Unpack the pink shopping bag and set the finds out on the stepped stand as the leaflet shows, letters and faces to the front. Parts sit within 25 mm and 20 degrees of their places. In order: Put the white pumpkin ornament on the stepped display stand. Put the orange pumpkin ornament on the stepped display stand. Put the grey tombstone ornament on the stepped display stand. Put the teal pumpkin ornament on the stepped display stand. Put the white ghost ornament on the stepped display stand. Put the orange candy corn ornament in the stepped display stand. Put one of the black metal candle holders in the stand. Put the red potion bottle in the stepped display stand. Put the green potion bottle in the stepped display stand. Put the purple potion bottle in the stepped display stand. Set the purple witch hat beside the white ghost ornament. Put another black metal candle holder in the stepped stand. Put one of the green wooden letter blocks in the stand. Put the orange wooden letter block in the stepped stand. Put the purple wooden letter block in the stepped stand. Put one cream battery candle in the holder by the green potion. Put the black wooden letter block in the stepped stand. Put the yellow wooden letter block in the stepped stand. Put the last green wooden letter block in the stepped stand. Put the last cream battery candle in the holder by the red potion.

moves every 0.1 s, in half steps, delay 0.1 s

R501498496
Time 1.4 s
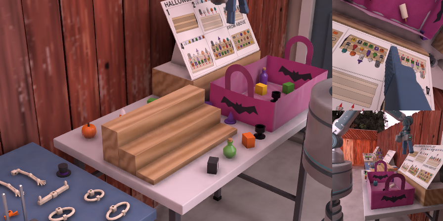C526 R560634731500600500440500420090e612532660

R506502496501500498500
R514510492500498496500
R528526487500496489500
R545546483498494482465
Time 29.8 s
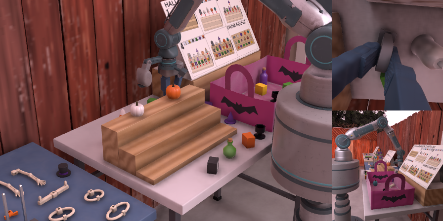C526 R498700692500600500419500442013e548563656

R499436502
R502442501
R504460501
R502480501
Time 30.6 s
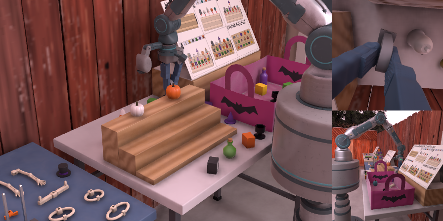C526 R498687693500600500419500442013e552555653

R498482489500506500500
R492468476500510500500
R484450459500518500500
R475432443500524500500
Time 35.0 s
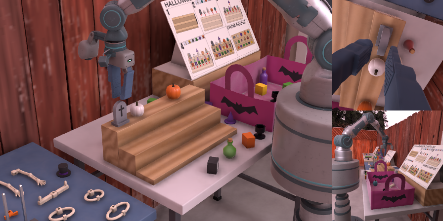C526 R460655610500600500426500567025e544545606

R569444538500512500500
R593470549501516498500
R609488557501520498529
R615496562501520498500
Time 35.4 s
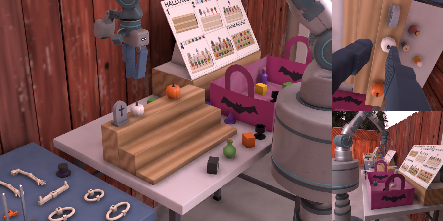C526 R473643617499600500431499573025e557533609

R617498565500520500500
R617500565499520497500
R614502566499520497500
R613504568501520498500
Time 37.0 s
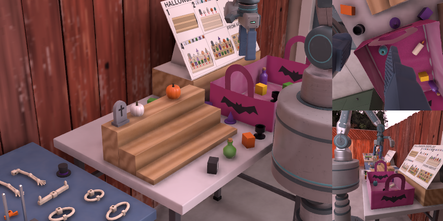C526 R567646670498600499482500598054e608513618

R569574544501512496500
R555596534501510496500
R544612524503508499500
R531616514503504499500
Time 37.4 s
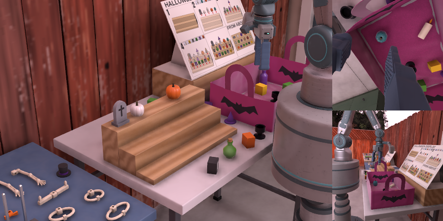C526 R582661679499600499491501600054e605517633

R521608508503502499500
R512594502
R504580500
R501556498
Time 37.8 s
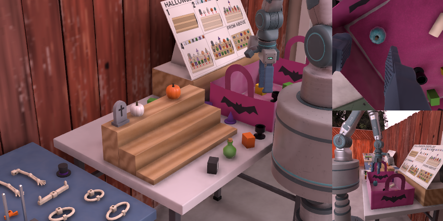C526 R587684682500600499494501600054e598529655

R501536498
R501518498
R501508498
hold
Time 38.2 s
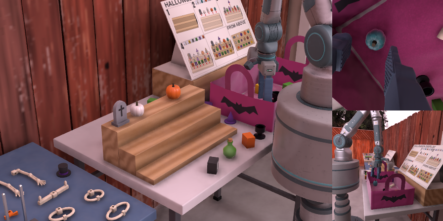C526 R587693682500600500494500600054e594535663

hold
hold
hold
R499498497
hold
R500498496
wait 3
R501512498
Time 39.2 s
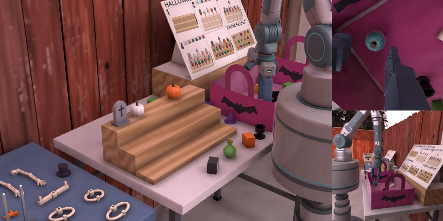C526 R587693682500600500494500600054e594536664

R503528499
R503544499
R501548498
R501550496
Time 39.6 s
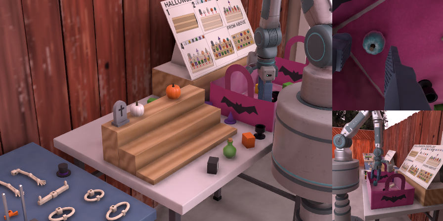C526 R587699682500600500494500600054e592540669

R501548496
R500536494
R499522491
R499508491
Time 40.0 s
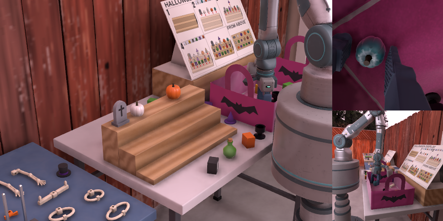C526 R587709681500600500494500600054e589549676

hold
hold
R501498498500500500475
hold
hold
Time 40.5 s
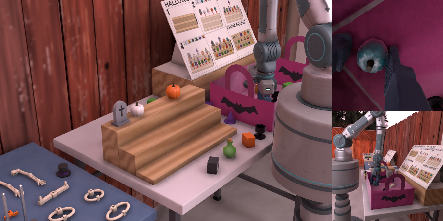C526 R587710680500600500494500600054e588551677

hold
hold
hold
R501494498
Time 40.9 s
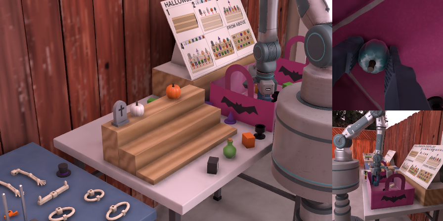C526 R587710680500600500494500600037e588551677

R501486498
R501474498
R499456497
R499440497
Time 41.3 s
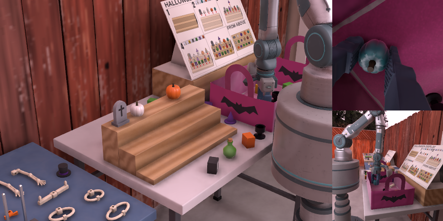C526 R587707681500600500494500600037e589549676

R500428496
R501426498
R501438498
R501456498
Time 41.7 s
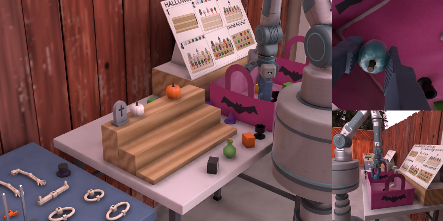C526 R587693681500600500494500600037e593536664

R501476498
hold
hold
hold
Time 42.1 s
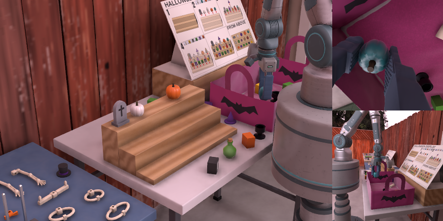C526 R587689680500600500494500600037e596532659

R500486500
R498468499
R494442498
R489418496500498500500
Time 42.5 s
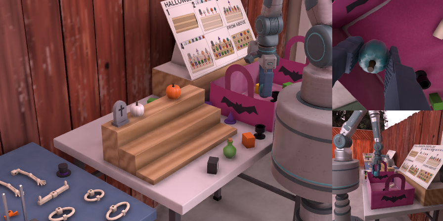C526 R586685681500600500494500600037e597530657

R480394496500494500500
R474378496500492500500
R462378492500488500500
R450388489498484499500
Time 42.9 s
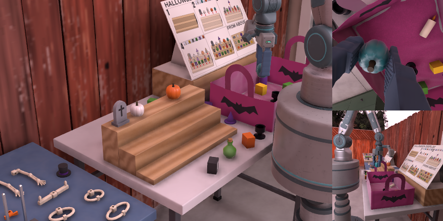C526 R582663680500600501489499599037e603519637

R431416490498480499500
R413446492497474501500
R395480489499468502500
R383504487499462502500
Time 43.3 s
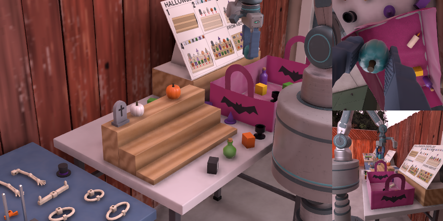C526 R567647679501600500473500596037e605515624

R377526486499460502500
R378540489499462502500
R383548491499464502500
R388552491499466504500
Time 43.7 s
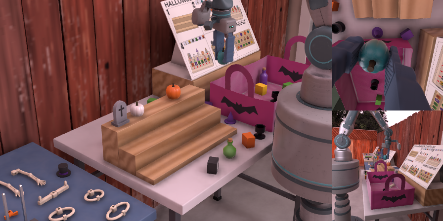C526 R542653677501600500448501586037e591519630

R397556490499468504500
R406556489501470503500
R422554491501476503500
R438550493499482502500
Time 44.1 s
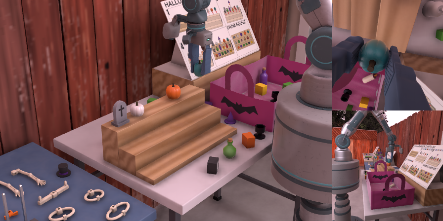C526 R521664675501600500431501572037e574528637

R461546496499488504500
R477542498
R490532498501498503500
R496522499
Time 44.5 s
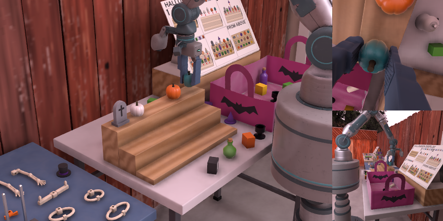C526 R513674674500600500426500567037e565536640

R501512498
R502506501
R502508501
R502512501500500500517
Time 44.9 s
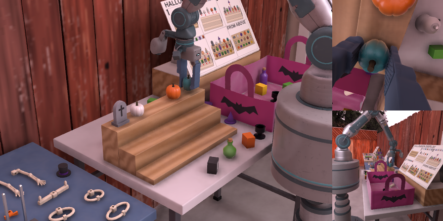C526 R513677675500600500425500567037e563538641

hold
R503504499
hold
R501498498
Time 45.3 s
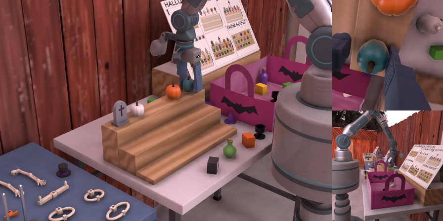C526 R513679675500600500425500567055e562539642

hold
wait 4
R504498501
hold
hold
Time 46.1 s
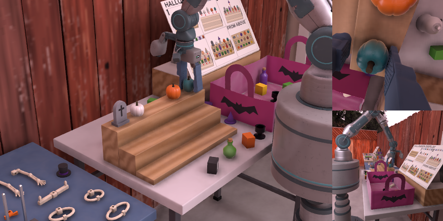C526 R513679675500600500425500567055e562539642

hold
R500486500
R497470501
R497448501
R497430501500498500500
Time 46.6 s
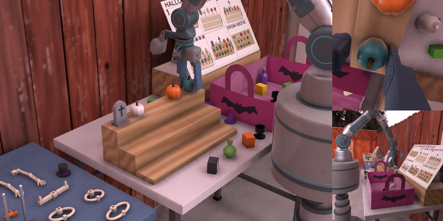C526 R513676675500600500425500567055e563538641

R495414502500494500500
R487414501500488500500
R470436501500478500500
R452468503500466500497
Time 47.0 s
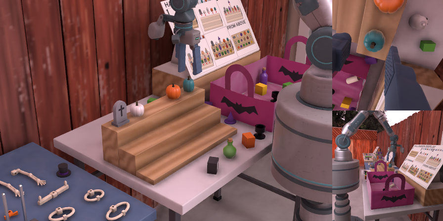C526 R511660676500600500423499563055e570531636

R434508504499454497507
R427538506500446500500
R427560506499444502500
R432568504499448502500
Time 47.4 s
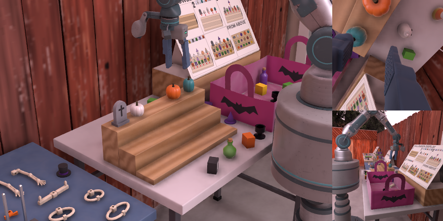C526 R498660677501600500407501537052e562537638

R438578504501456503500
R447582503501464503500
R463576503501474503500
R475562503501482503500
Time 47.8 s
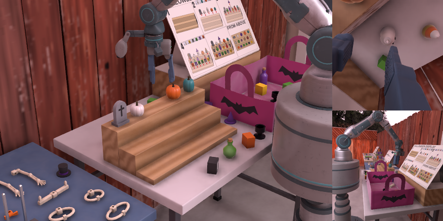C526 R485676678501600500400501504052e549551642

R486544503501490503500
R493528502499494502500
R498514499
R499506497
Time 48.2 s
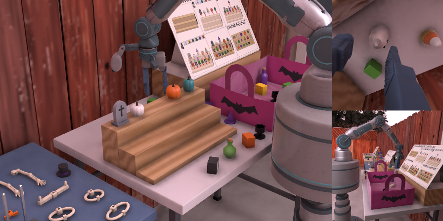C526 R481687678501600500400501495052e544559644

R501500498
hold
hold
hold
R502512501
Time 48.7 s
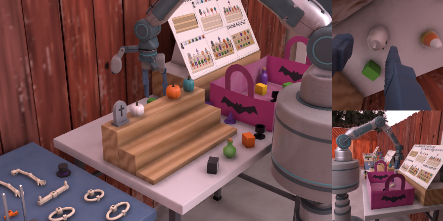C526 R481688678500600500400500494052e543559644

R502528501
R502546501
R502554501
R502554501
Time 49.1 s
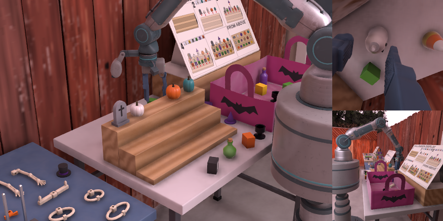C526 R481693678500600500400500494052e541563645

R504550500
R509538499
R509524499
R506510500
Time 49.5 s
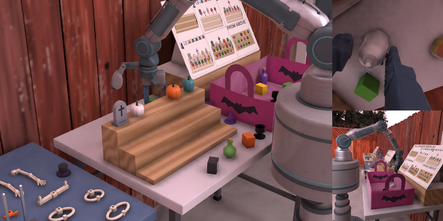C526 R481704678500600500400500494052e538570647

R504500500
hold
R503496499502500501475
hold
